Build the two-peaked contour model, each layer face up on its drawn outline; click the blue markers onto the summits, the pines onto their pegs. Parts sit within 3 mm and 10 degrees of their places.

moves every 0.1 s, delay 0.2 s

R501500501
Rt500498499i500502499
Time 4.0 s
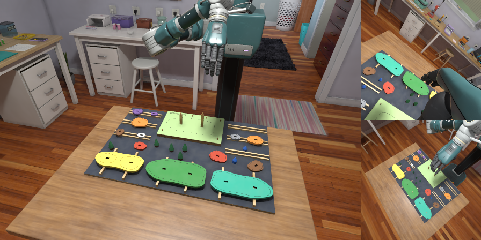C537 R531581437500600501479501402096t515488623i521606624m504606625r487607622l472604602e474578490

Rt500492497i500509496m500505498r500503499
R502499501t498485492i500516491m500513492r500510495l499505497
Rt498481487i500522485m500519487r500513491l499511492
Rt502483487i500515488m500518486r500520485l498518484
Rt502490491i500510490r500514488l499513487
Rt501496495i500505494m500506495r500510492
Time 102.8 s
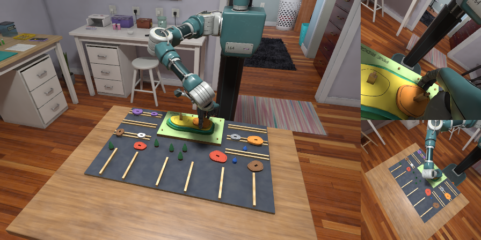C537 R525650447500600500538500592064t515507624i524586626m506586625r490543556l478541551e478577486

Rm500502500r500499503
Rr500501505
Rr500499505l500500502
hold
R501497501r500500502l500500502
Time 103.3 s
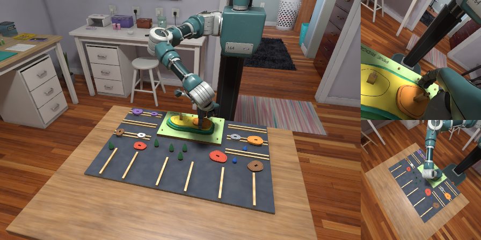C537 R525650447500600500538500592075t515502624i524591626m506592625r490541562l479539556e478577486

R501493501r500500501
R501487501l500500502
R501483501
R501477501
R501475500l501500500
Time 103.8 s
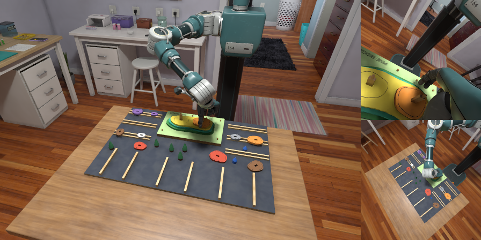C537 R525647447500600500538500593075t515501624i524591626m506592625r490540566l478539559e478576487

R501477500e500488500
R501482501e501488500
R501487501e501493499
R501493501
R501496500
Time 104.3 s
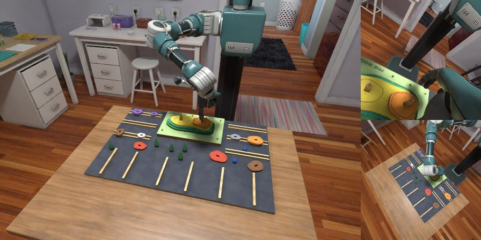C537 R525637447500600500538500592075t515501624i524591626m506592625r490540566l479539559e477570488

hold
hold
R503499500t500501500m500499500
R505499499t500505500i500496500m500495500
R509499498
R513499497t500505500i500496500m500496500
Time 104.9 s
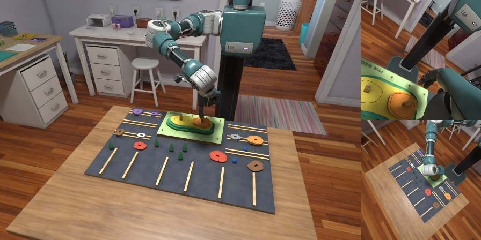C537 R525635447500600500538500592075t515502624i524591626m506592625r490540566l479539559e477570488

R518499495t500502500i500500499m500499500
R523500493t500506500i500498500m500497500r500500499l500500499
R527500491t500501500i500499500m500499500r500500501l500500501e521500486
R531500489t500506500i500496500m500496499r500500499l500500499
R535500487499501500500t500498500i500499500m500501500r500500501l500500501
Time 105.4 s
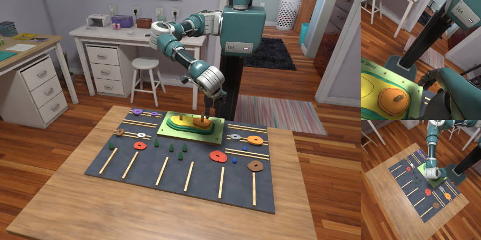C537 R532635444500600500538500592064t515508624i524587625m506586625r490540566l479539559e482571484

R539500487t500498500m500501500
R542500486e536503483
R543500485499501500500e540502483
R544499485e541504485
R543501486e543507487
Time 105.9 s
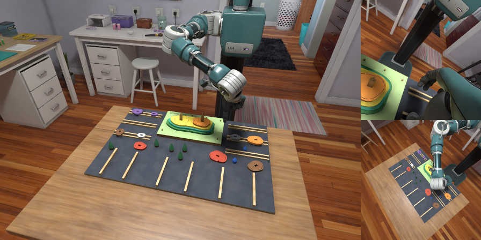C537 R550635437500600500539500592062t515508624i524585625m506585625r490540566l479539560e497572476

R542505486e545509489
R541511486499501500500
R535519488e543526495
R528528491e539534499
R517533495
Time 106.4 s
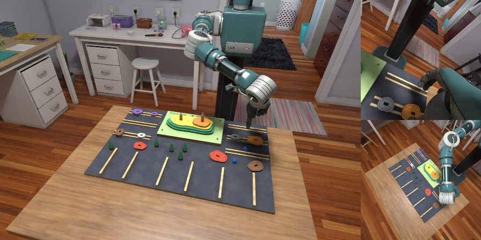C537 R571637429500600500540500592062t515508624i524585625m506586625r490540567l479539560e519575469

R509533498
R503530500
R501525501
R500520501
R500515501
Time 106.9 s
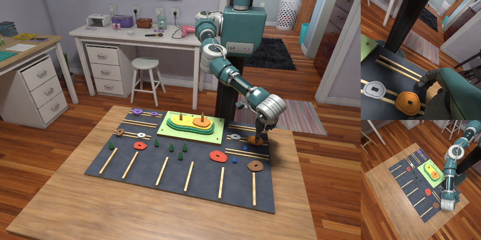C537 R580653426500600500541500591062t515508624i524585625m506586625r490540567l479539560e533589470

R500510502
R500506501
hold
hold
hold
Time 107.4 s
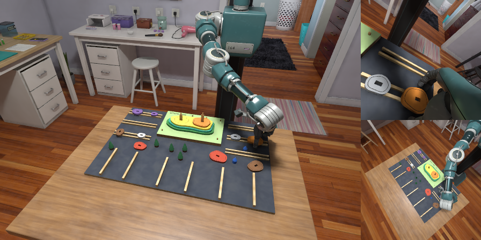C537 R580660426500600499541501591062t515508624i524585625m506586625r490540567l479539560e536593470

hold
R500499502
R499499503
hold
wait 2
Rt500503500i500497500m500497500
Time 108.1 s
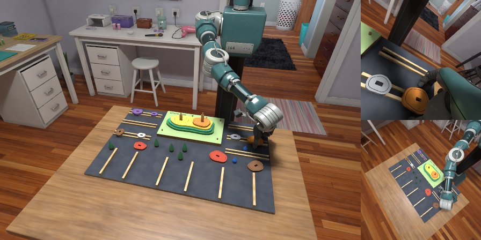C537 R579660426500600499540501591062t515508624i524585625m506586625r490540567l479539560e535593470

Rt500508500i500492500m500492500
Rt500512500i500488500m500488500
Rt500511500i500489500m500489500
Rt500502500i500499500m500499500r500500499l500500499
Rt500507499i500499500m500498499r500500497l500500498
Rt501512498i499497499m500496498l501500497
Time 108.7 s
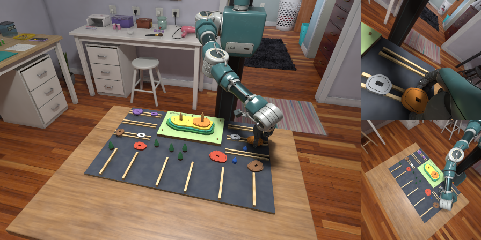C537 R579660426500600499541501591044t515516625i524575626m506576626r490540567l479539560e535593470

Ri499495499r500500497
Rt501513498i499492499m500492498r500500497l501501497
Rr500500497
Rr500500497l500500498
Rt500513498r500500497l500500498
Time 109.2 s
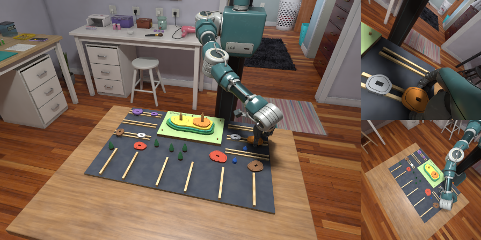C537 R579660426500600499541501591043t515518624i523575625m506576625r490540562l479540556e535593470

hold
Rr500501497l500501498
hold
R501498501
R501497501r500501499l500501498
R500495501
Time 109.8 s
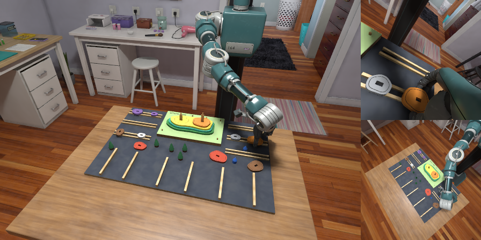C537 R579660426500600499541501591043t515518624i523575626m506576625r490541558l479541553e535593470

R500493502
R500492502r499501499
R501491502
R500490501
R500489501
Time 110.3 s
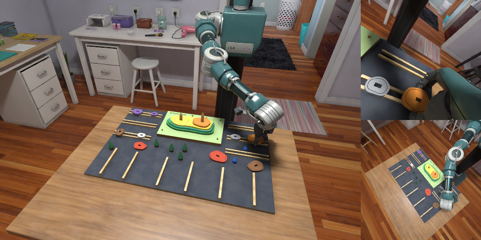C537 R580657426500600499541501591043t515518624i523575626m506576625r490542556l478542551e534592470

R500489502
R501490502e499492499
R500491501
R500493501
R500495501
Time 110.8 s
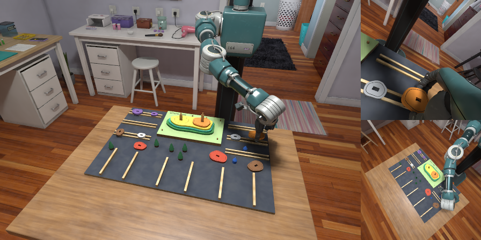C537 R580652426500600499541501591043t515518624i523575626m506576625r490542556l478542551e532589470

R500496501
hold
hold
R501499502
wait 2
R499498501500501500500
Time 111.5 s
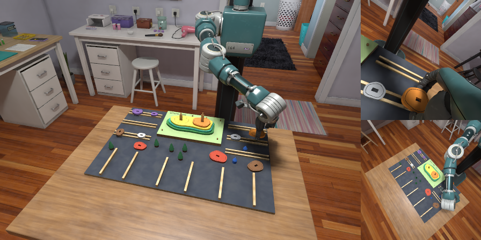C537 R580650426500600499541501591043t515518624i523575626m506576625r490542556l478542551e531587469

R498495501500503500500
R497492502500505500500
R496488503500507500500
R494485504500509500500
R493482504500511500500
